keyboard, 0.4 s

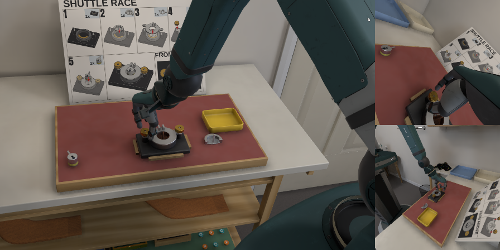R -47 612 750, 1 100 1, -59 0 81, 21, tips 15 22 124, 15 72 125, 6 43 74. Base. Camera 689, 6 62 79, 100 -9 0

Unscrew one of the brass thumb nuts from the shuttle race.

> d2 w1 k6 e20 j14 x1
